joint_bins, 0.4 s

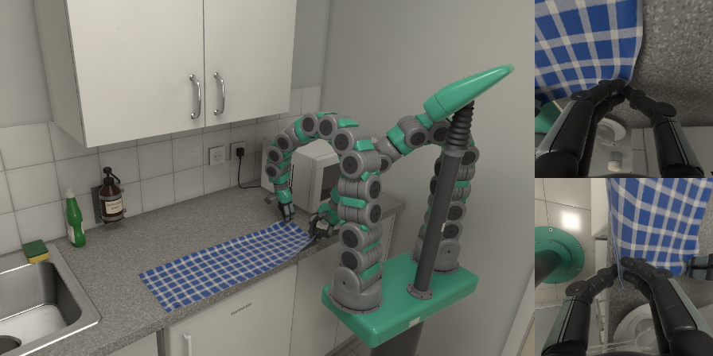R joints -62 1 -5 33 -1 7 47, 312 190 44, 32 26 -91, 89 25 38, 0, tips 0 -13 147, 12 4 148, -12 5 148. L joints 11 4 -4 28 22 21 155, 474 210 42, -6 -21 -98, 100 -8 -4, 0, tips 0 6 146, 12 -6 147, -12 -5 147. Camera -706 1106 870, 76 -51 -40, -54 -84 5

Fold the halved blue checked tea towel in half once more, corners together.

133 128 135 124 117 135 112 0 128 128 128 128 128 128 128 128 128 125 124 128 130 127 124 122 0 128 128 128 128 128 128 128 128 128
